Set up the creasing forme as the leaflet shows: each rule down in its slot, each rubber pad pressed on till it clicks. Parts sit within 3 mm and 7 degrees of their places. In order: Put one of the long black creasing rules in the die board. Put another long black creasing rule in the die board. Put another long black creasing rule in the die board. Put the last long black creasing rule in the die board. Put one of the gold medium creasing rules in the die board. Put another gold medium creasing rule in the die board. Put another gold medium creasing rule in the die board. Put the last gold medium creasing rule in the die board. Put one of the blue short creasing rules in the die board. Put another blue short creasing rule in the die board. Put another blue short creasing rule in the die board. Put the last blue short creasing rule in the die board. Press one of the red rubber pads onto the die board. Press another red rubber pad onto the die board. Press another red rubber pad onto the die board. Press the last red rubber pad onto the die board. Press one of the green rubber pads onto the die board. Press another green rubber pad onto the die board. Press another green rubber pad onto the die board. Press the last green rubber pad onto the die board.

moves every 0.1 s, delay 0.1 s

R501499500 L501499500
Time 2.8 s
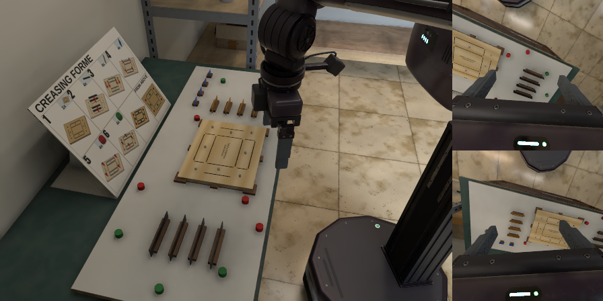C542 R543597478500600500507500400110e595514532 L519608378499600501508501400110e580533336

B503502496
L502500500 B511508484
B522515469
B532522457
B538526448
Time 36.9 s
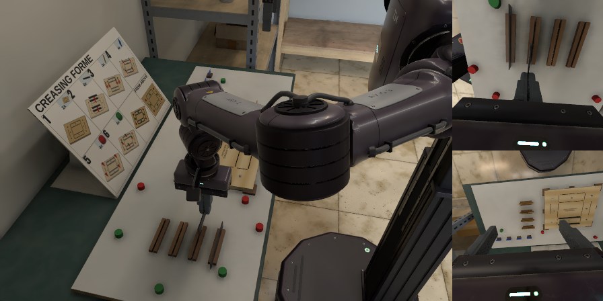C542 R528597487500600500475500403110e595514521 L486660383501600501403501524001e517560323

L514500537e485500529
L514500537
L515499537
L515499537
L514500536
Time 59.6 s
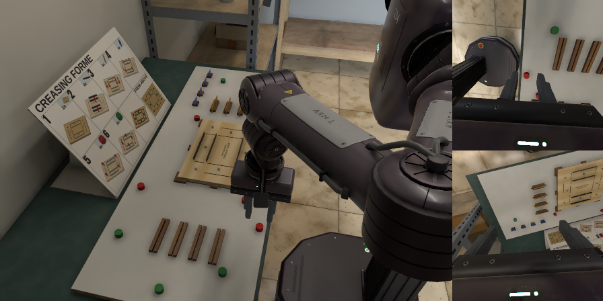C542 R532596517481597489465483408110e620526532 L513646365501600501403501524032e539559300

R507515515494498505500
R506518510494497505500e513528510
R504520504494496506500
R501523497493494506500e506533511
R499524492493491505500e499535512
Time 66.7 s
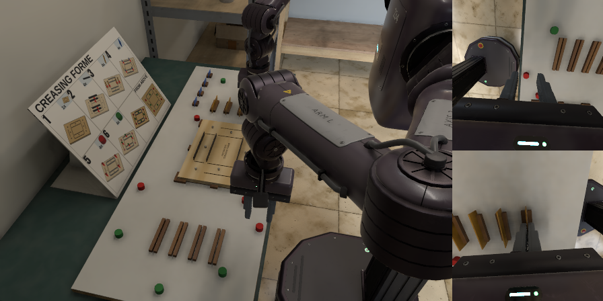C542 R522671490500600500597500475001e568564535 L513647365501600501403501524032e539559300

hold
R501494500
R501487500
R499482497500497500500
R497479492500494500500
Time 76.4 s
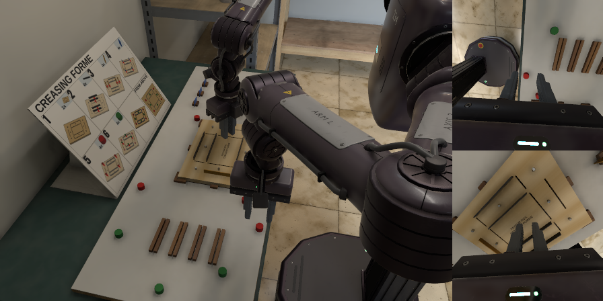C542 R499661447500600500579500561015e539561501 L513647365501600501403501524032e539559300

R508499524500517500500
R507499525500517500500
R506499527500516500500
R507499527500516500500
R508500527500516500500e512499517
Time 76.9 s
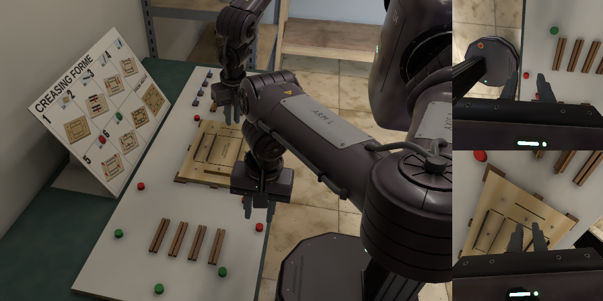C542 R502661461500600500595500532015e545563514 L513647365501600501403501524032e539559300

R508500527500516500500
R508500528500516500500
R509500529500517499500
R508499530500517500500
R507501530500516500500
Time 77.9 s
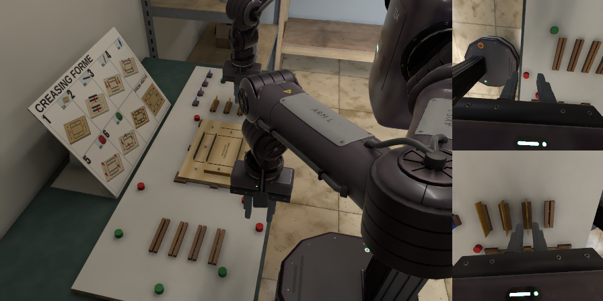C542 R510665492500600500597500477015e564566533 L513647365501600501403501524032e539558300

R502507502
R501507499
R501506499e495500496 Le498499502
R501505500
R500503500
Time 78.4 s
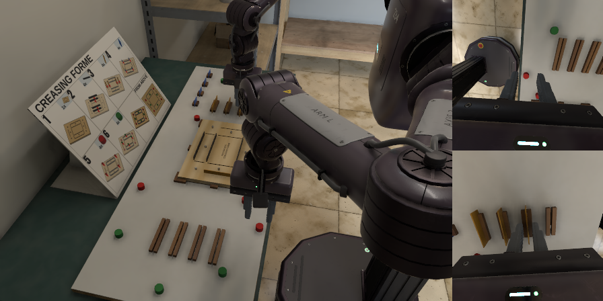C542 R511670493500600500597500475015e564567533 L513647365501600501403501524032e539558300

R501503500
R501503500
hold
hold
R501499500500500500485
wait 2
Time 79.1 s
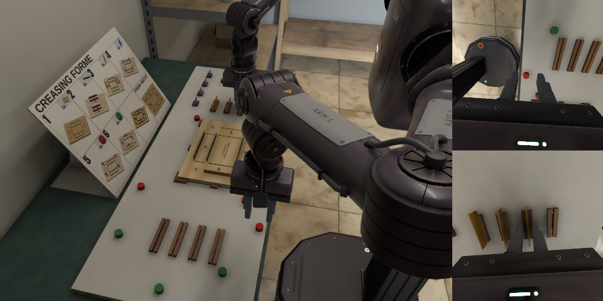C542 R510671493500600500597500475015e563568533 L513647365501600501403501524032e539558300

hold
hold
hold
hold
hold
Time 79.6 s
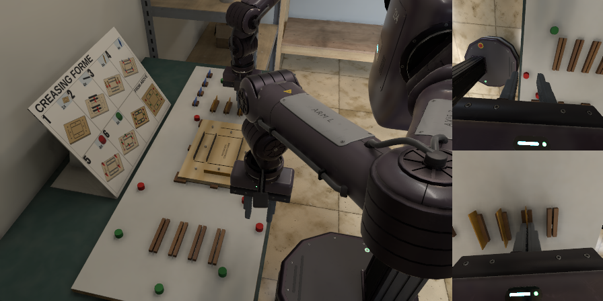C542 R510671493500600500597500475001e563568533 L513647365501600501403501524032e539558300

hold
hold
R501500499
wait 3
R501494500
R501488500
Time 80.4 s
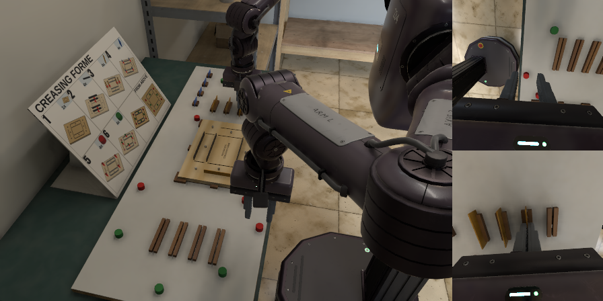C542 R511671493500600500597500475001e563568532 L513647365501600501403501524032e539558300

R499482497500496500500
R498479493500492500500
R497478483500488500500
R496481474500484500500
R495489472501483500500
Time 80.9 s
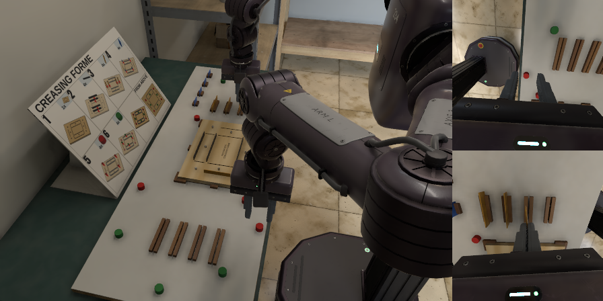C542 R509661487500600500599500490001e562564532 L513647365501600501403501524032e539558300

R495496474500483500500
R495499475500482500500e483496484
R495500476500482500500
R495500477500482500500
R496500477499482500500
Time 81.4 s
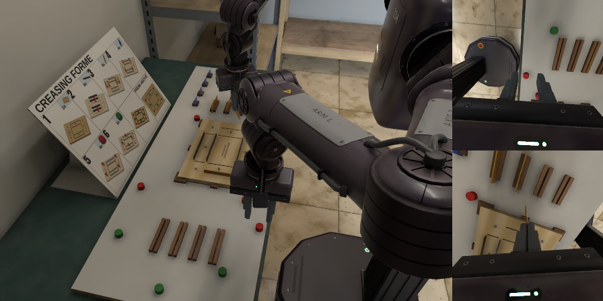C542 R505659473501600501597499524001e553561523 L513647365501600501403501524032e539558300

R495499477499482501500
R495498476500483501500
R495498477500483500500
R495499478500482500500e487495479
R495500478500482501500
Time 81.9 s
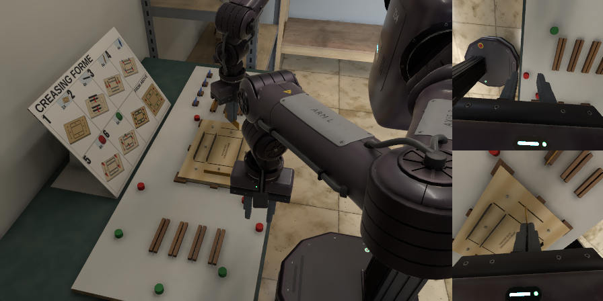C542 R501659459500600500583500556001e545561513 L513647365501600501403501524032e539558300

R495500477500483501500
R496499475500482500500
R496499475500482500500
R495499475499483500500
R495499475499483500500
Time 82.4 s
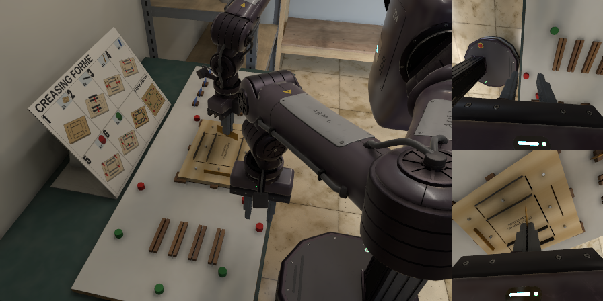C542 R498659445500600500559500581001e539559501 L513647365501600501403501524032e539558300

R495500474500482500500
R494500474500483501500
R495504475500486501500
R496507478500489500500
R498508483500492500500
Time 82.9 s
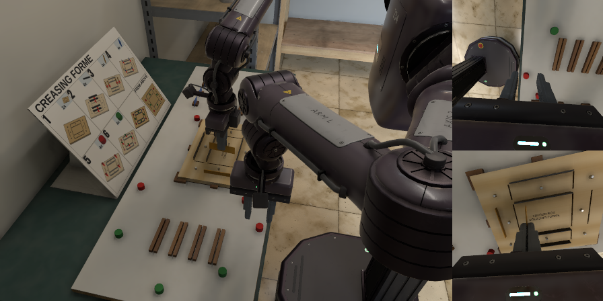C542 R494661431500600500532500595001e534559487 L513647365501600501403501524032e539558300

R499506488499495501500
R500506494
R501505499500499500500
R501505501
R501504500
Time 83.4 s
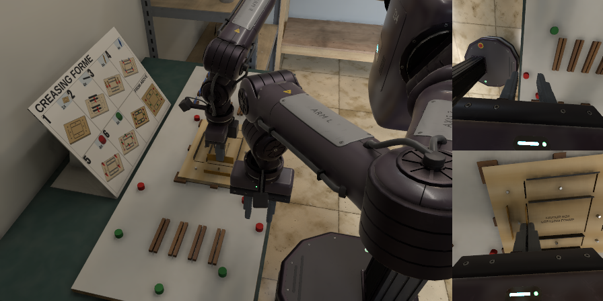C542 R493664426500600500525500597001e533562481 L513647365501600501403501524032e539558300

R501503500
R501502500
R501502501
hold
hold
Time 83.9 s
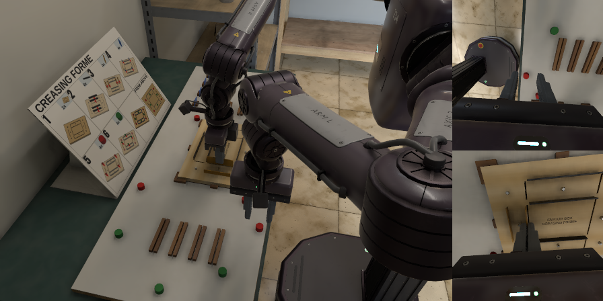C542 R493666426500600500525500597001e533563480 L513647365501600501403501524032e539558300

hold
hold
hold
hold
hold
R502500501
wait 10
R501500502
hold
R501500502
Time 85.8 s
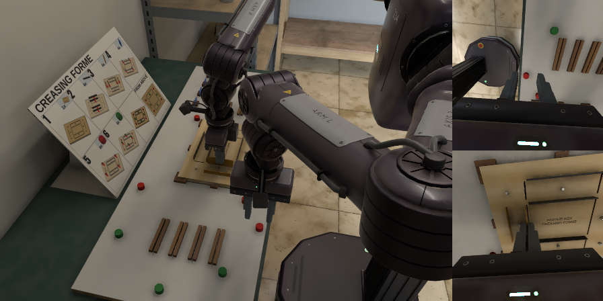C542 R493667426500600500525500597001e533563481 L513647365501600501403501524032e539558300

hold
hold
hold
R502500501
hold
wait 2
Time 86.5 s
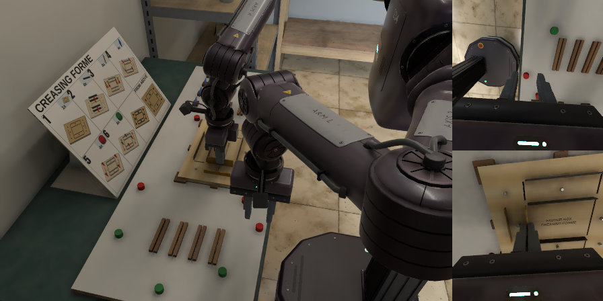C542 R493667426500600500525500597001e533564481 L513647365501600501403501524032e539558300

R501500501
R501501501e500499496
hold
R502501501
hold
R502501501
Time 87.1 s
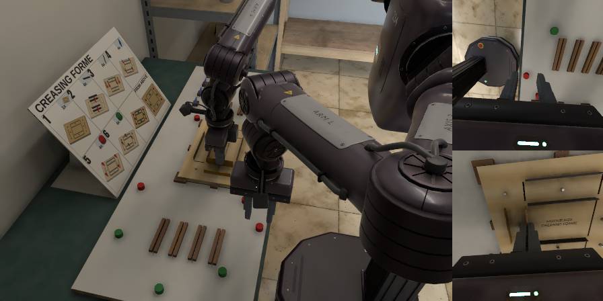C542 R493668426500600500525500597001e533563480 L513647365501600501403501524032e539559300

hold
hold
hold
R501501502
R502503502
R502504501
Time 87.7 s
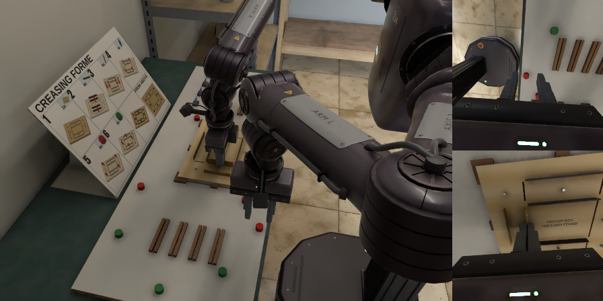C542 R493669426500600500525500597001e533564480 L513647365501600501403501524032e539559300

R502504501
R502503501
R502503501
hold
hold
R501500502500500500514
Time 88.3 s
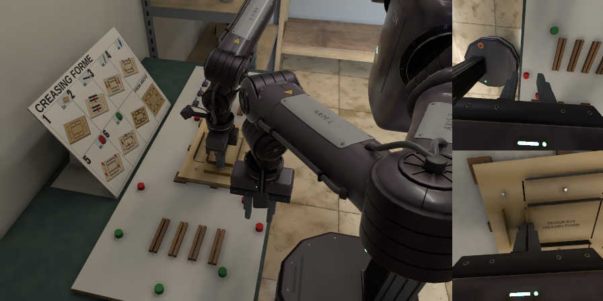C542 R494670426500600500525500597001e532565480 L513647365501600501403501524032e539559300

R501499502500500500508
hold
hold
hold
hold
hold
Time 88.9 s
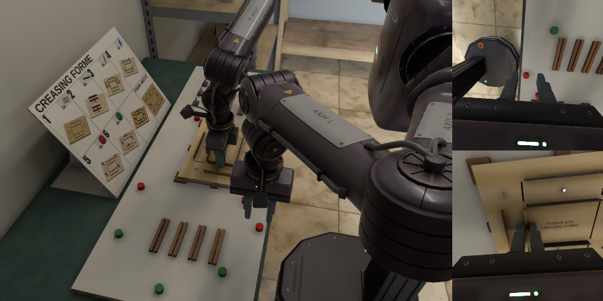C542 R494670427500600500525500597008e533565480 L513647365501600501403501524032e539559300

hold
hold
R501494501
R502489501500500500507
R502486502500501500500
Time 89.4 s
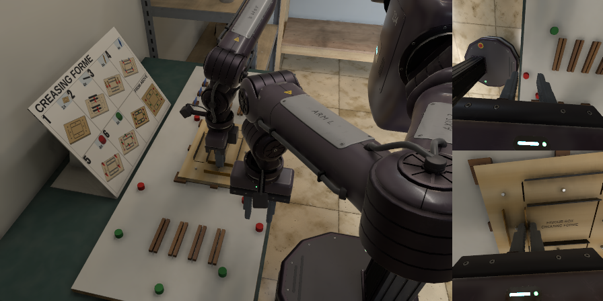C542 R493669427500600500525500597008e533564480 L513647365501600501403501524032e539559300

R502485504500504500500
R502485513500509500500
R504487522500514500500
R504491527500516500500
R503494528500517500500
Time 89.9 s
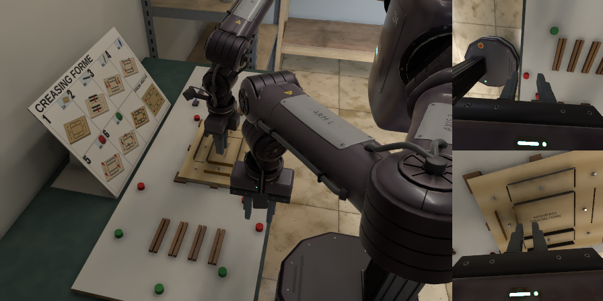C542 R494661433500600500541500591015e534560487 L513647365501600501403501524032e539559300

R502498526500518500500
R502500524500518500500
R502500524500518500500
R503500525500517500500e506501517
R504500525500517500500
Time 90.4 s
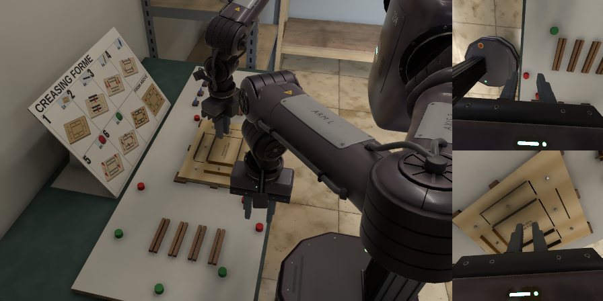C542 R495661447500600500569500572015e538561500 L513647365501600501403501524032e539559300

R504500524500518500500
R504501524500518500500
R503500524500517500500
R503500524500517500500
R503499525500518500500
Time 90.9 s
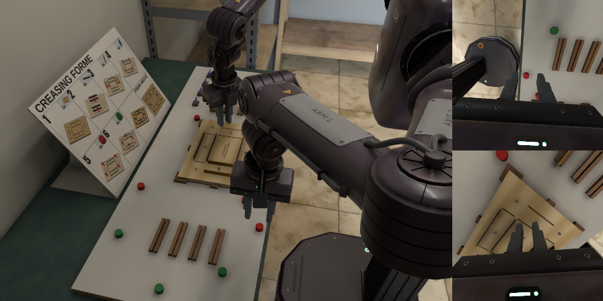C542 R496661461500600500589500545015e543562510 L513647365501600501403501524032e539558300

R504499526500518500500
R504499526500517500500
R503500527500517500500
R503500528500518500500e511499513
R503500529500518500500
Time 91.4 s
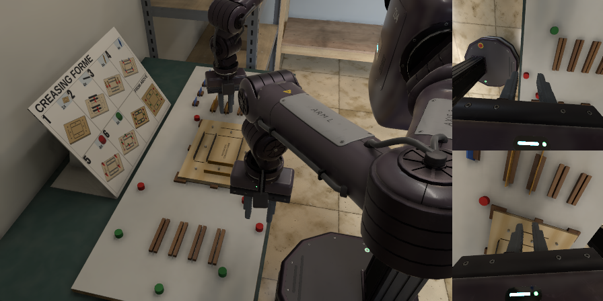C542 R498661476500600500599500512015e549564520 L513647365501600501403501524032e539558300

R503501530500517500500
R503505531500516500500
R504509531500515500500
R504511526500512500500
R503511518500508500500
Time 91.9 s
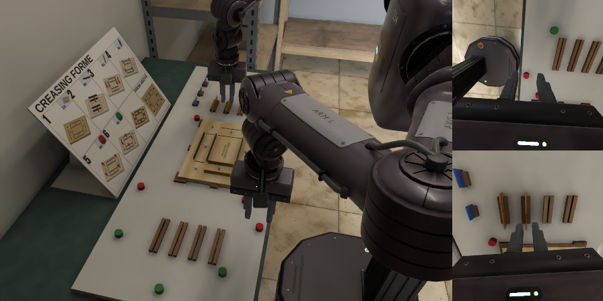C542 R499664492500600500598500480015e557566527 L513647365501600501403501524032e540559300

R501509510500504500500
R501507502
R501506499
R501506500
R501504500
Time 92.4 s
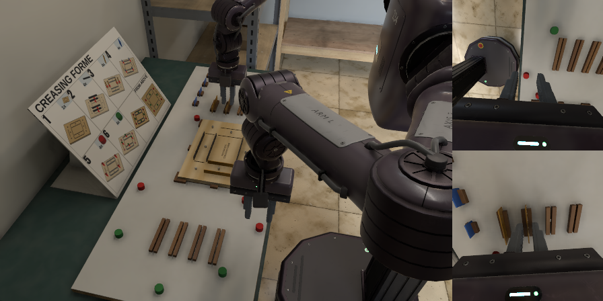C542 R500669496501600500597499475015e559568529 L513647365501600501403501524032e540559300

R501503500
R501503500
R502503500
hold
hold
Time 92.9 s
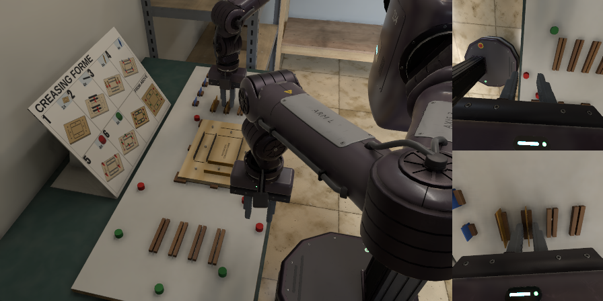C542 R500671496501600500597499475015e558569528 L513647365501600501403501524032e540559300

R501499500500500500485
hold
hold
hold
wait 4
R501494500
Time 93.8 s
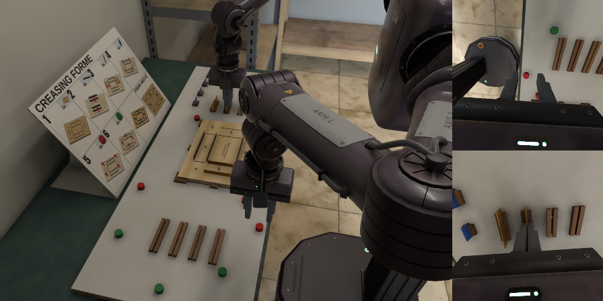C542 R500671496501600500597499475001e558570528 L513647365501600501403501524032e540559300

R501487500
R502483499500497501500
R502482497500492501500e499488498
R502481491500488500500
R502483486500485500500
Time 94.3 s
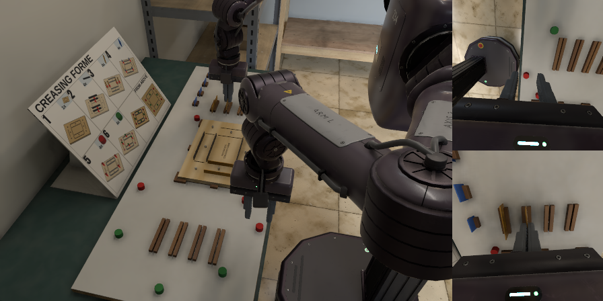C542 R500665495500600500598500481001e559566529 L513646365501600501403501524032e539558300

R501488482500483500500
R500492481500482500500
R501495483500482500500
R502498486500482500500
R502499487500483500500
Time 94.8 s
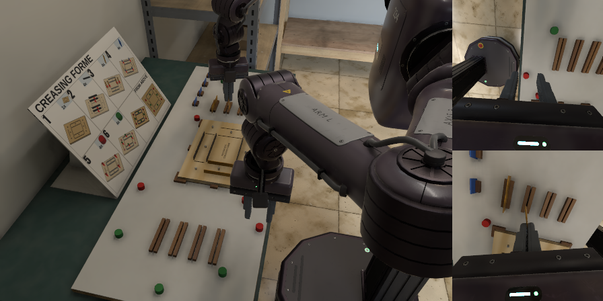C542 R500659486500600500599500513001e556562526 L513647365501600501403501524032e539558300

R502499486500483500500
R502499487500483500500
R502499487500482500500
R502499487500482500500
R502499487500483500500e492495490
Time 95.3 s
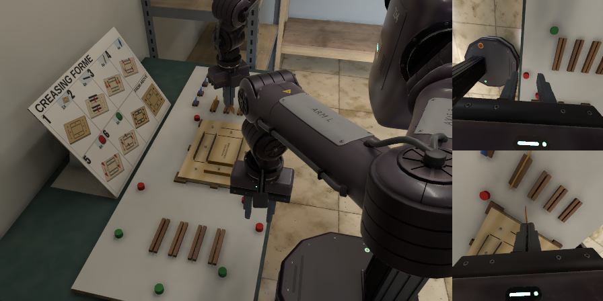C542 R500659478500600500589500546001e552561522 L513647365501600501403501524032e539558300

R502499486500483500500
R502499486500483500500
R502500486499483500500
R501500486499482501500
R501500486500482501500
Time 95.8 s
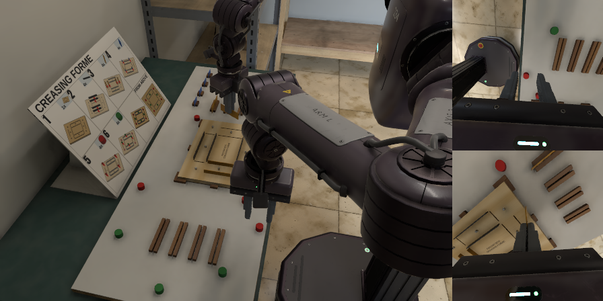C542 R500659470500600500568500573001e548559518 L513647365501600501403501524032e539558300

R502500485500483500500
R502501484500483500500
R502504484500483500500
R502506485500485500500e492499486
R503507487500488500500
